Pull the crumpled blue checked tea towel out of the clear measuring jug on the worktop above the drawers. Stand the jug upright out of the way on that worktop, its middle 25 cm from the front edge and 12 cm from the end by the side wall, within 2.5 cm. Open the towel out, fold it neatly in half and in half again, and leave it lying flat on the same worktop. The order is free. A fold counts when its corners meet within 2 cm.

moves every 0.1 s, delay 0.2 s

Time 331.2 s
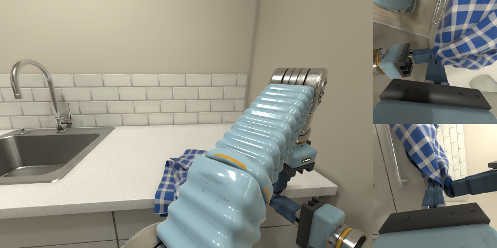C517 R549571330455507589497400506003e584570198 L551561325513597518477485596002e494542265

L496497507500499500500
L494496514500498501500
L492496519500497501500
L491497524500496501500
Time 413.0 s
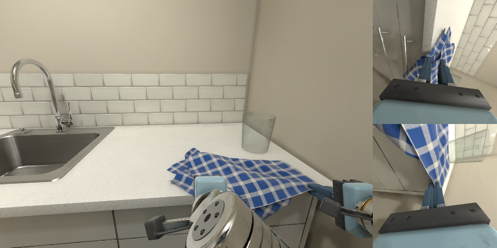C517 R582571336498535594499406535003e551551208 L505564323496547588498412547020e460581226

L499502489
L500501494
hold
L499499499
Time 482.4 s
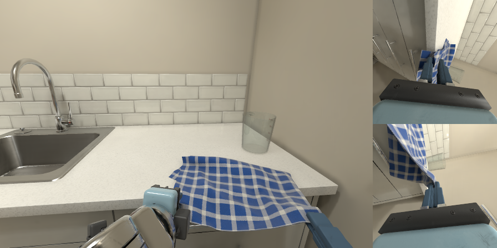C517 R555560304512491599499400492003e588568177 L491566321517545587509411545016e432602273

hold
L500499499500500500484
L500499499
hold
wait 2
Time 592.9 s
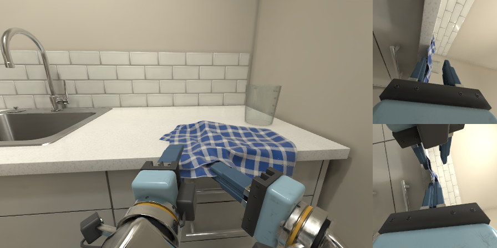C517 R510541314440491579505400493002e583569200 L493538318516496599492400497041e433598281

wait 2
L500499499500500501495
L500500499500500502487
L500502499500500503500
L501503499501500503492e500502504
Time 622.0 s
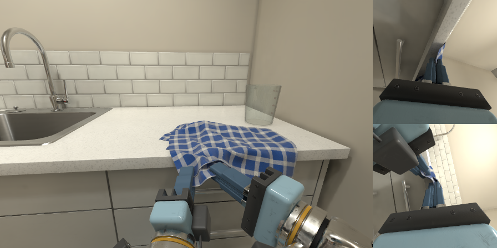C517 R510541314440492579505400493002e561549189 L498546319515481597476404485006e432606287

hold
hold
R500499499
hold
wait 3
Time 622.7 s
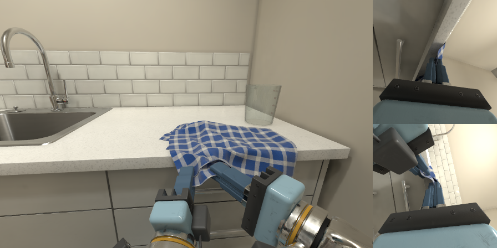C517 R510541314440492579505400494002e560549188 L498546319515481597476404485006e431606287

R500499499501500500510
R500499499501500500513
hold
R500498498500500501505
R502499497500501501500 L500498499
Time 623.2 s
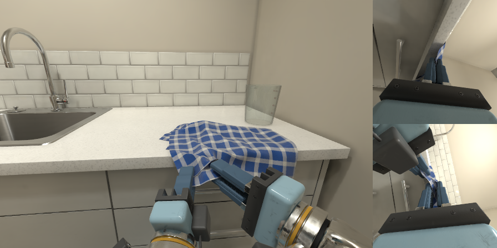C517 R510541314440491579505400493015e560549188 L498546319515481597476404485006e431606287

R504500495501502501504 L500498499499500501500
R508501491502504501500 L499497499498500502500
R511501488502506501504e499497482 L499496499497499503500
R513501485502507501500e495495478 L498495499497499504500
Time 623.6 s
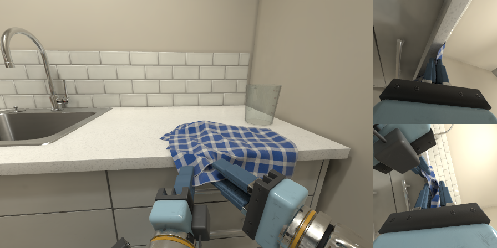C517 R512542312442490581506401492024e562549186 L498546319516483597478404486006e432605287

R514502485502507502503e493494478 L498495499496499505500
R517505488503507502500 L497495500496500505500
R518508492505507503500 L497495500496500505500
R521511497506508503500 L497495500496500505500
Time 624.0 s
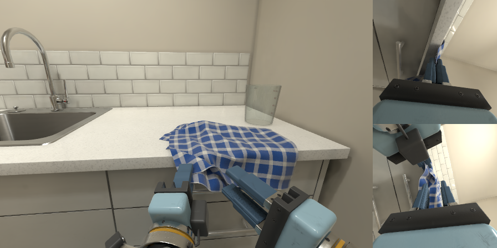C517 R518543307451486586507401488031e559547177 L497544319516489598484402491006e432603286

R523513500506508503503 L497494500496499506500
R524514502507508503500 L497493500495499506500
R525515502507508503500 L497493500496500506500
R525516503507508503500 L497493500496500506500
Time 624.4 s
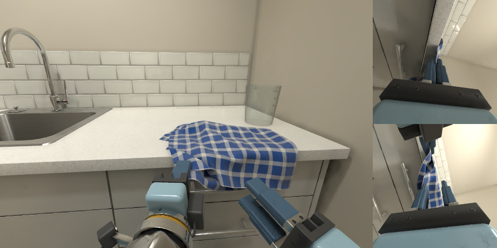C517 R527549306461476589509403478034e557546176 L496543320516496599492400497006e433599284

R522514503507507503500 L496494501496500505500
R517510502505506502500 L497495500497499504500
R510506500503504501500 L498497500498500503500
R505502500502502501500
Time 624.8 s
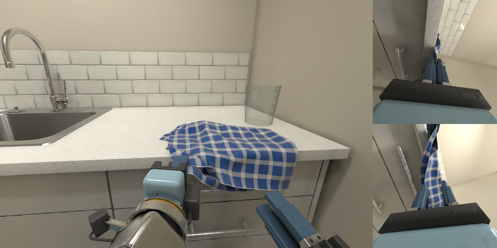C517 R535555307471467590510406469034e560547179 L494541320516503599499400503006e434596283

L500498499
hold
hold
hold
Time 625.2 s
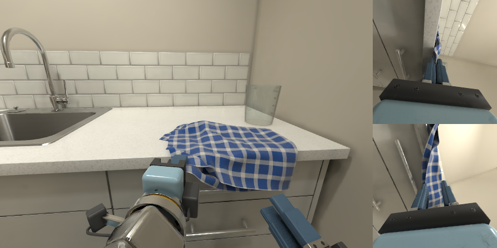C517 R537556308473465590511406467034e560548180 L494540320516503599500400503006e434596283

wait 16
R504502500502501500510
R508507502503502501500
R515513506506503502500
R520518508509504502500
R524521509511504503500
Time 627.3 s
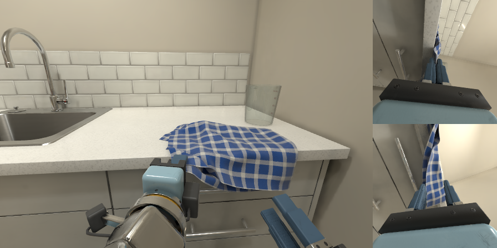C517 R539558308474463589511407464044e563550184 L494540320516503599500400503006e434596283

R525522510511505503500
R525522511511505503500e527529532
R522519512511505502500
R520515514511504502500
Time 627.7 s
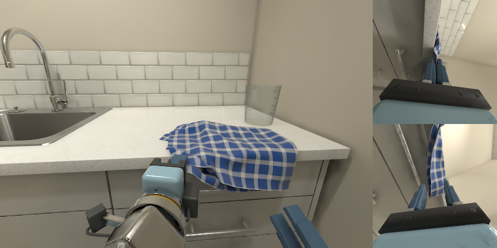C517 R548566312481449584511414451044e573559196 L494540320516504599500400504006e434596283

R517511515511504502500
R515508515510504502500
R514507515509504502500
R510505512507503501500
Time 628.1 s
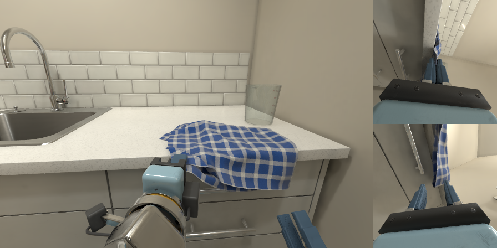C517 R556572318488437576510423438044e580570208 L494540320516504599500400504006e434595283

R506503507504502501500
R503500502502501500500
hold
hold
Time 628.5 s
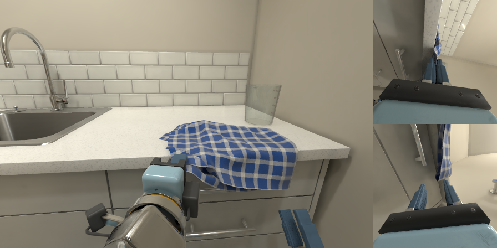C517 R560575323491430571509428431044e581575214 L494540320516504599500400504006e434595283

R499499499
hold
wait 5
R500497500501500502494
R500496501503499505500
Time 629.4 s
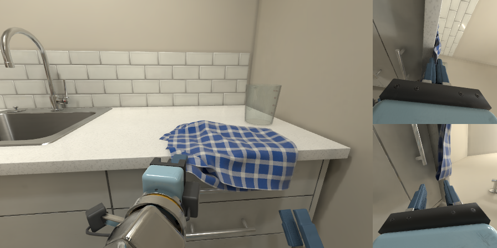C517 R560575323491430571509428431044e581575214 L494540320516503599500400503006e434595283

R499495502506497508500
R498493503509496510500
R498492503511496512500
R498491503512495512500
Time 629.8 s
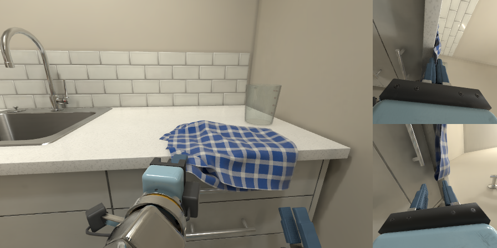C517 R560573324496425566518435426038e581579218 L494540320516504599500400504006e434595283

R498492504513494511500
R498491504513494510500
R499492503512495508500
R499491503511495506500
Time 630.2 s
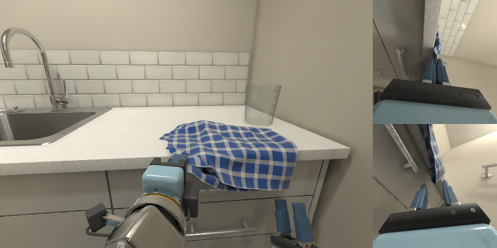C517 R559570326504415552533452419038e580588226 L494540320516504599500400504006e434595283

R499489504508496504500
R500488504505497503500
R500487504
R500487505
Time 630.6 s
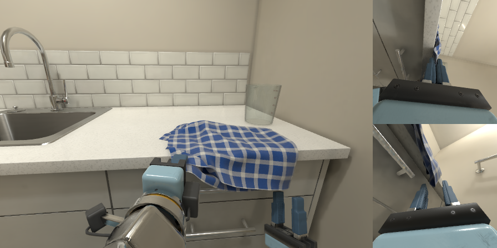C517 R559567327508409542540465416038e578592232 L494540320516504599500400504006e434595283

R501486505
R501487504
R501490503
R500493502
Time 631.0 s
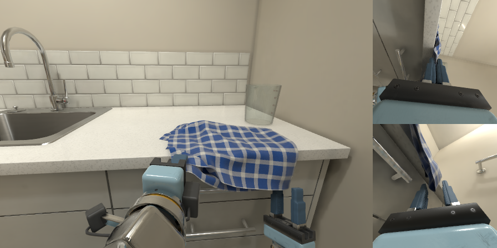C517 R559562330508409541541465416038e576591232 L494540320516503599500400503006e434595283

hold
hold
hold
hold
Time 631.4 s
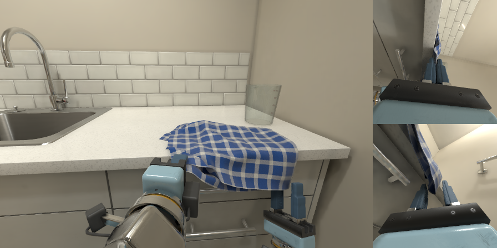C517 R559560330508409541541465416038e576591232 L494540320516503599500400503006e434595283

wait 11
R500498499500500500490
hold
hold
hold
R500499500500500500488
hold
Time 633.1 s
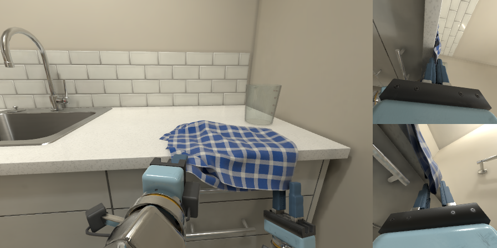C517 R559560330508409542541465416028e576591232 L494540320516503599500400503006e434595283

R499498500500500500492
R499497500
R499497500500500500497
R500498500
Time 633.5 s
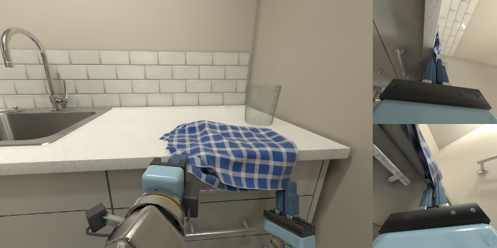C517 R559560331508409542541465416006e576591233 L494540320516503599500400503006e434595283

hold
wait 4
R500497499499501500500
R500496497497501499500
R501494495494502498500 L500498500499500500500
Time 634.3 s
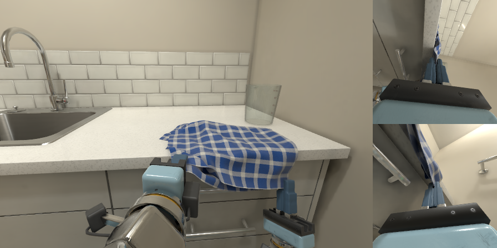C517 R559560331508410542541465416003e576590232 L494540320516503599500400503006e434595283

R502493493490504497500
R502491492488505496500 L499498500499500500500
R501490491486505495500 L499498500499500500500
R502490491486505495500 L499498500498500501500
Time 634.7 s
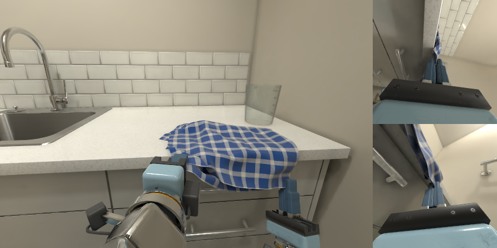C517 R560558329507414551536455418003e578583225 L494540320516504599500400504006e434595283

R502489491486505494500 L499498500498500501500
R502486492485505494500 L499497500498500501500
R502484493485506493500 L499497501498500500500
R502482493485506493500 L499497502497500500500
